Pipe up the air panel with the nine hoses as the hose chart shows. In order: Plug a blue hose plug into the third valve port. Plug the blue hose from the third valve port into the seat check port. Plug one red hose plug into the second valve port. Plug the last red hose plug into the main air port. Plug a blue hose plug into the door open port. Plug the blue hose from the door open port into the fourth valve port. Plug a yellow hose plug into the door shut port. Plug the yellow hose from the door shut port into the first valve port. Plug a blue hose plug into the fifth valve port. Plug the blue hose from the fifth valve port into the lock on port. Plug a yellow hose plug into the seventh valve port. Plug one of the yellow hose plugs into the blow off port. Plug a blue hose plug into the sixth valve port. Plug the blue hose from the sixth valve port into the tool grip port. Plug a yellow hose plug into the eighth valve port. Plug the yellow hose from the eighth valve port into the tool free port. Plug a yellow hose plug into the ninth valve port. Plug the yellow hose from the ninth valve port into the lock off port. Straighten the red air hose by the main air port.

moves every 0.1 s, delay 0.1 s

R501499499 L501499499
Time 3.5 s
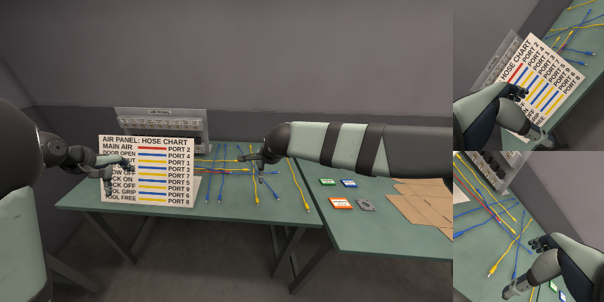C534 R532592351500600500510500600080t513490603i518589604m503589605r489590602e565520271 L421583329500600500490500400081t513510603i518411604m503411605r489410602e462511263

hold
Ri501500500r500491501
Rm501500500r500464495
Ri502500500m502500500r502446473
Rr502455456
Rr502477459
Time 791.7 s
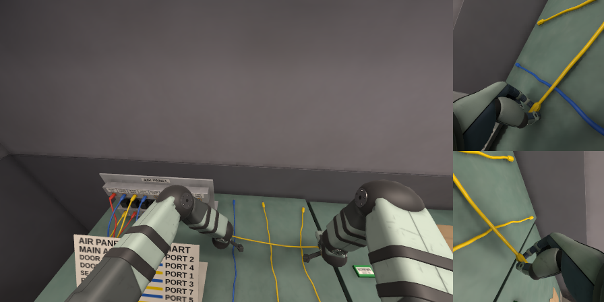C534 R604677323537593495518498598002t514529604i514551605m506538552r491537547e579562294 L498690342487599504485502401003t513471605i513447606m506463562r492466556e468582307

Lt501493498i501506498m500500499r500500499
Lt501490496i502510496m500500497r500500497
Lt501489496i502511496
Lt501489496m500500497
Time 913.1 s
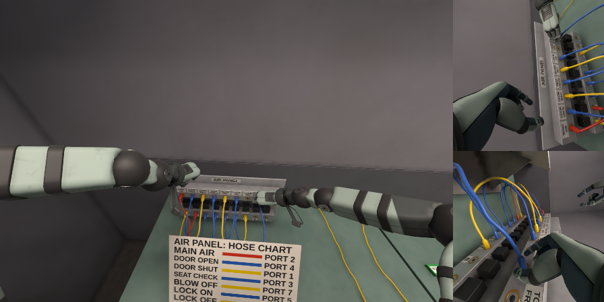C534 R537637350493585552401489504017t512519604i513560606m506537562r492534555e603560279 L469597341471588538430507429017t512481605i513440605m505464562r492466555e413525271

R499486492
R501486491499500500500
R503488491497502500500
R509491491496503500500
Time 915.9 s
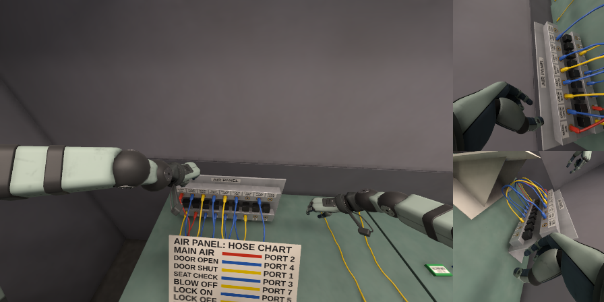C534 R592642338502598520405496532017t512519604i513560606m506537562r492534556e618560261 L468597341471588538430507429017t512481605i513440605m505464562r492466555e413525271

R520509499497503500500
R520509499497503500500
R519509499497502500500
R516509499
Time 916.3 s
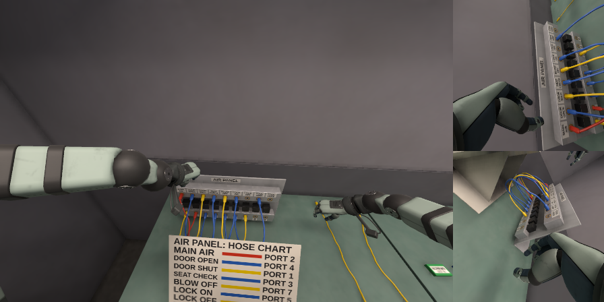C534 R601646338503599516407497536017t512519604i513560606m506537562r492534556e618563263 L468597341471588538430507429017t512481605i513440605m505464562r492466555e413525271

R514507499498501499500
R510505499499502499500
R506503499499501500500
R503501499
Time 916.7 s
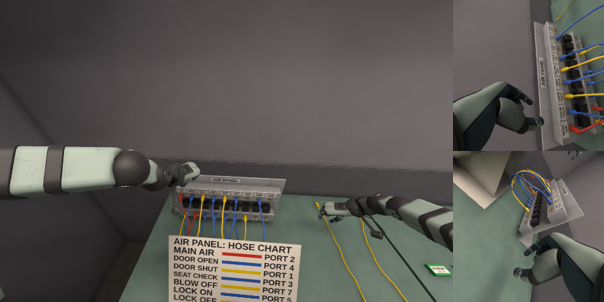C534 R606650338504599514407498538017t512519604i513560606m506537562r492534556e617565264 L468597341471588538430507429017t512481605i513440605m505464562r492466555e413525271

hold
hold
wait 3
R498499499
hold
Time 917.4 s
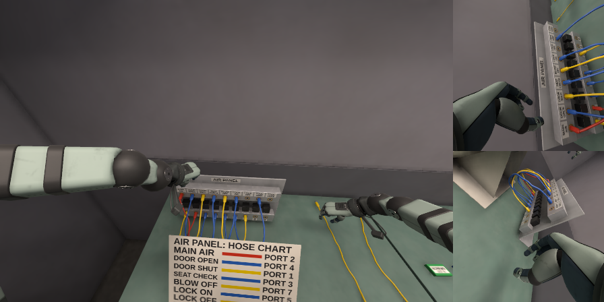C534 R607650338503599513407498537017t512519604i513560606m506537562r492534556e617566265 L468597341471588538430507429017t512481605i513440605m505464562r492466555e413525271

hold
hold
B501498501
B502491506
B503482512
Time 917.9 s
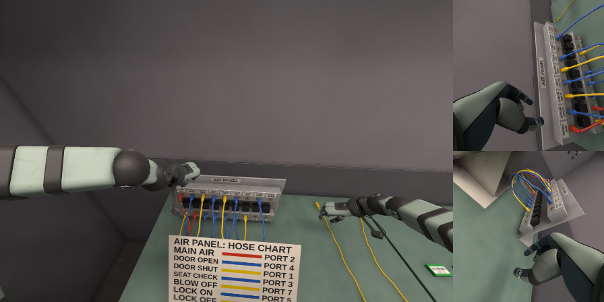C534 R607650339504599513407498537017t512519604i513560606m506537562r492534556e617566265 L469597341471588538430508429017t512481605i513440605m505464562r492466555e413525271

B504472519
B506463524
B508455529
B509448533
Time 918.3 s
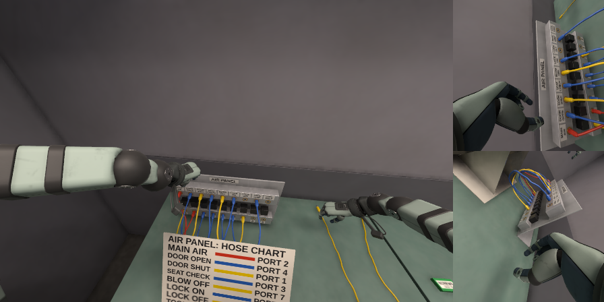C534 R607650339504599513407498537017t512519604i513560606m506537562r492534556e618566265 L469597342472588538430508429017t512481605i513440605m505464562r492466555e414525272

B510443536
B511441538
B511440540
R499499499 B511440540
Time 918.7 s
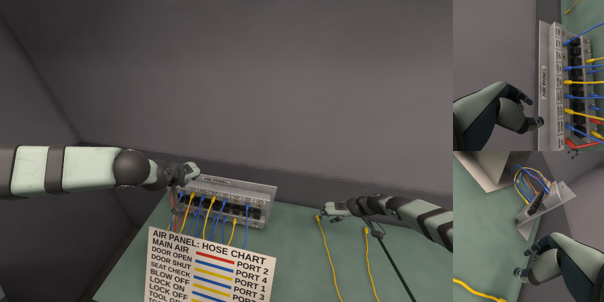C534 R607650339503599513407498537017t512519604i513560606m506537562r492534556e617566265 L468597342471588538430507429017t512481605i513440605m505464562r492466555e413525271

B511441538
B510445535
B508450532
B507457528
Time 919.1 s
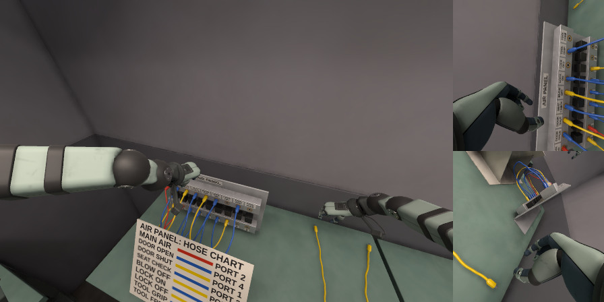C534 R606650339503599513407498537017t512519604i513560606m506537562r492534556e616566265 L468597341471588538430507429017t512481605i513440605m505464562r492466555e412525271

B506465523
B505474518
B503484511
B501493505
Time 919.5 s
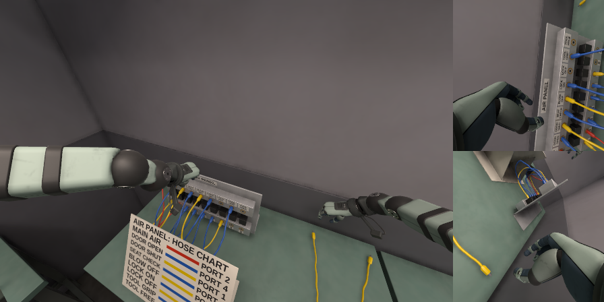C534 R606650339503599513407498537017t512519604i513560606m506537562r492534556e615566264 L468597341471588538430507429017t512481605i513440605m505464562r492466555e410525271

hold
hold
hold
hold
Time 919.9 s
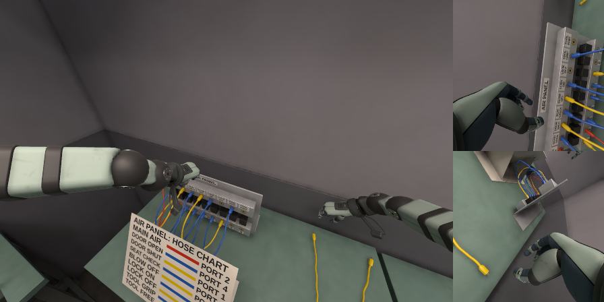C534 R607649339504599513407498537017t512519604i513560606m506537562r492534556e618566265 L468597341472588538430508429017t512481605i513440605m505464562r492466555e413525271

hold
hold
hold
hold
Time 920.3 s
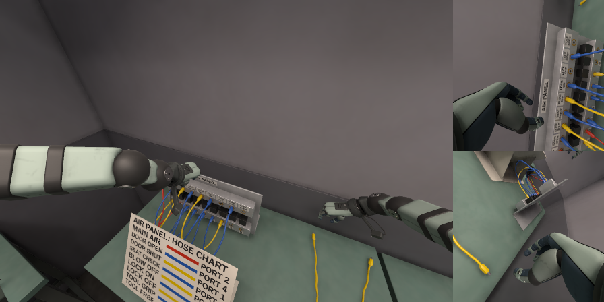C534 R607650338503599513407498537017t512519604i513560606m506537562r492534556e617566265 L468597341471588538430507429017t512481605i513440605m505464562r492466555e413525271

R498502499
R499507499
R500512500
R500516500
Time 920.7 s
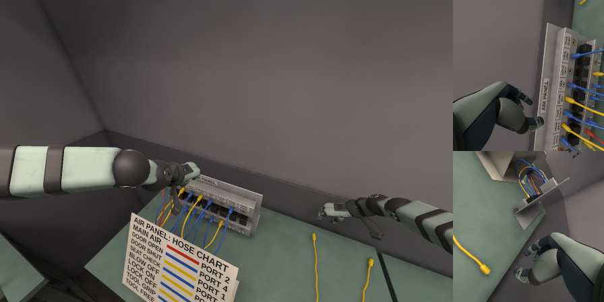C534 R607653339503599513407498537017t512519604i513560606m506537562r492534556e617568266 L468597341471588538430508429017t512481605i513440605m505464562r492466555e413525271

R500520500
R500524500500499500500
R500526500
R499526499
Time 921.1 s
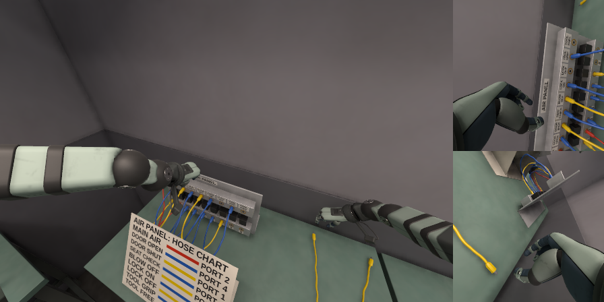C534 R607661339503599513407498537017t512519604i513560606m506537562r492534556e616572268 L468597341471588538430507429017t512481605i513440605m505464562r492466555e413525271

R499525499
R499526499
R499526499
R500525499
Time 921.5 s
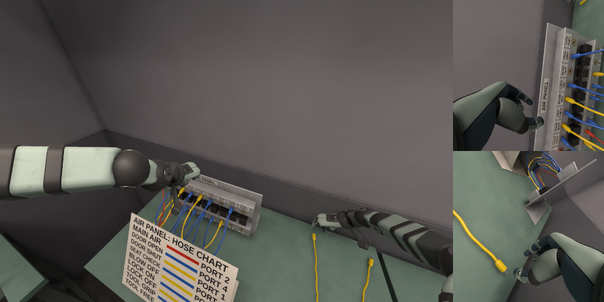C534 R607674339503599513407498537017t512519604i513560606m506537562r492534556e613583272 L468597341471588538430507429017t512481605i513440605m505464562r492466555e413525271

R500521499
R499518499501500499500
R499513499
R499509499
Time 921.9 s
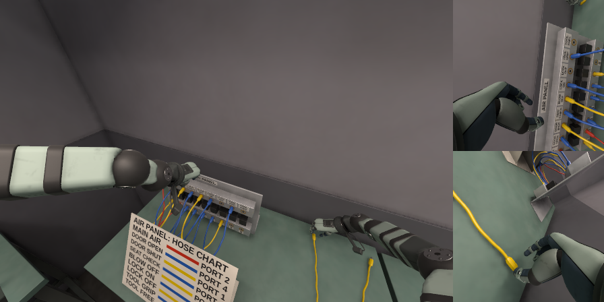C534 R607682339504599513407498536017t512519604i513560606m506537562r492534556e611589273 L468597341471588538430507429017t512481605i513440605m505464562r492466555e413525271

R499504499
R499501498500500500500
hold
hold
R499498499
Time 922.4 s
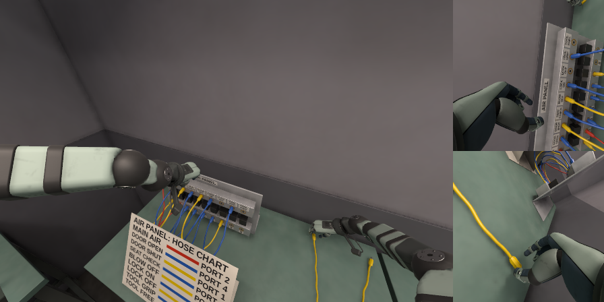C534 R607684339504599514407498536017t512519604i513560606m506537562r492534556e610592274 L468597341471588538430507429017t512481605i513440605m505464562r492466555e413525271

R499499499
R499500499500499500500
R498501499
R498501499500499500500
R499502499500499500500
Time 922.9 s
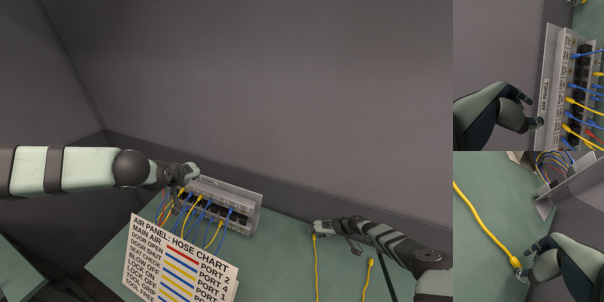C534 R607685339503599513407498535017t512519604i513560606m506537562r492534556e610593274 L468597341471588538430507429017t512481605i513440605m505464562r492466555e413525271

R499503499500498500500
R498504499
R499504499
R499504498
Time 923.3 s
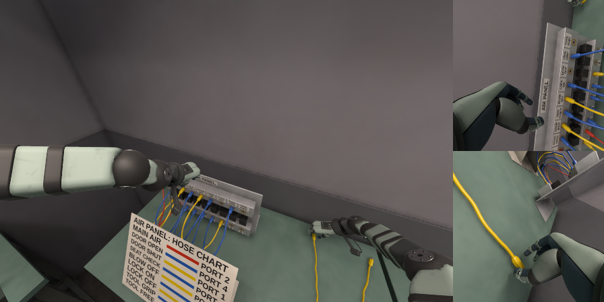C534 R607687339503599513406498534017t512519604i513560606m506537562r492534556e609595275 L468597341471588538430507429017t512481605i513440605m505464562r492466555e413525271

R499503498
R499503499
R499502499
R499501499
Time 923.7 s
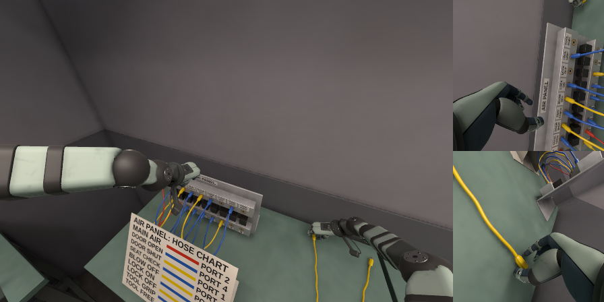C534 R607688339503599513406498534017t512519604i513560606m506537562r492534556e608597275 L468597341471588538430507429017t512481605i513440605m505464562r492466555e413525271

R499501499
hold
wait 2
Rt501503500i500496500
Rt501505500i500494500
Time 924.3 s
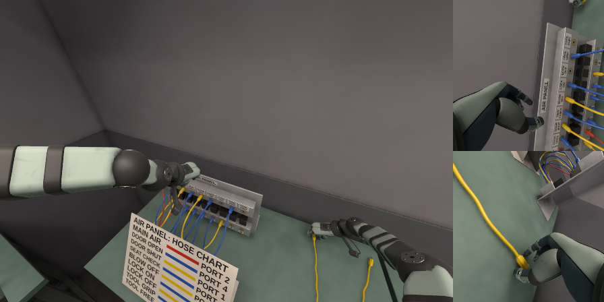C534 R607689339503599513406498534017t512519604i513560606m506537562r492534556e607598275 L468597341471588538430507429017t512481605i513440605m505464562r492466555e413525271

R499499498i500494500
Rt500504500i500494500
Rt500504500i500494500
R499499499500499500500i501494500
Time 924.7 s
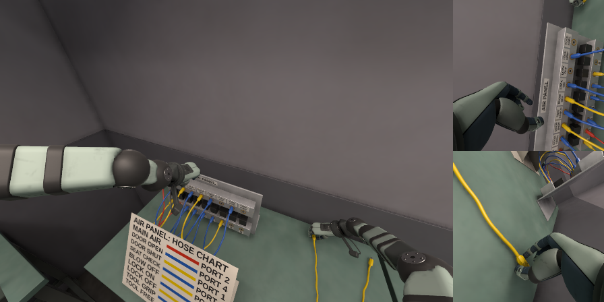C534 R607689339503599513406498534008t513524604i513553606m506537562r492534556e607598275 L468597341471588538430507429017t512481605i513440605m505464562r492466555e413525271

Rt500504500i501493500
Rt500501500i501497499
Rt500505498i501494497r500500499
Rt501510497i502490496m500500497r500500497
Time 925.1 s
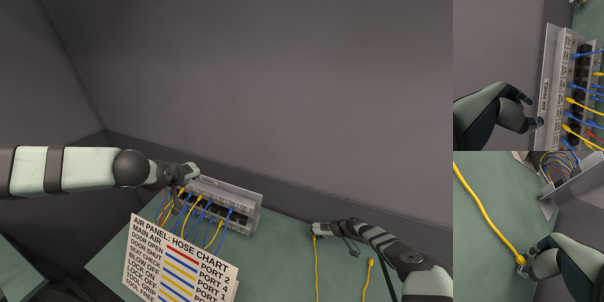C534 R607689339503599513406498533005t513525605i514549606m506537562r492534556e607599275 L468597341471588538430508429017t512481605i513440605m505464562r492466555e413525271

Rt501512496i501490496
hold
Rm500500497r500500498
Rr500500498
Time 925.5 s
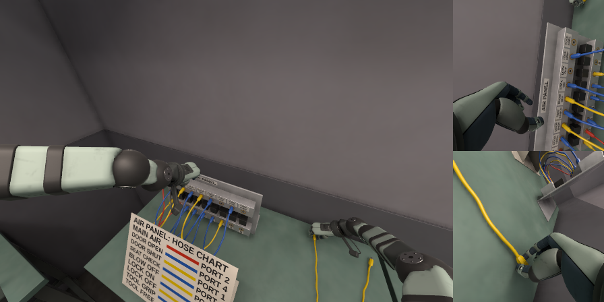C534 R607689339503599513406498533003t513526604i513548605m506537559r492534553e607599275 L468597341471588538430507429017t512481605i513440605m505464562r492466555e413525271

Rt501510497m500500497r500500498
hold
Rm500500497r500500498
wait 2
Rm500501498r500501498
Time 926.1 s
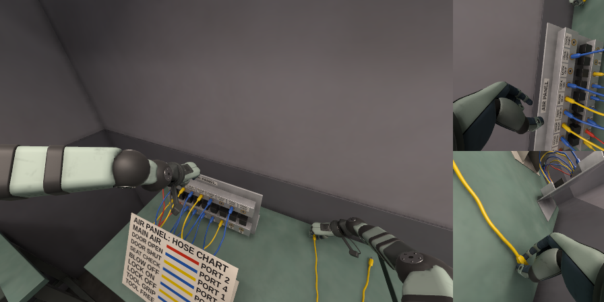C534 R607689339503599513406498533004t513526604i513548605m506537554r492534548e607599275 L468597341471588538430507429017t512481605i513440605m505464562r492466555e413525271

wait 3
Rr500501499
hold
hold
R499494499
R499489498
R499484498
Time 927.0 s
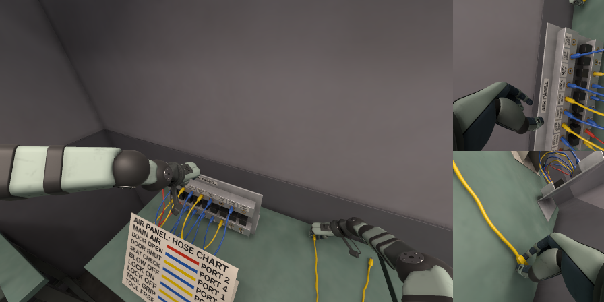C534 R607688339503599513406498533004t513526604i513548605m506538553r492536547e608596275 L468597341471588538430507429017t512481605i513440605m505464562r492466555e413525271

R498479498
R499472498501500500500
R499468499502500499500
R499466498505501498500
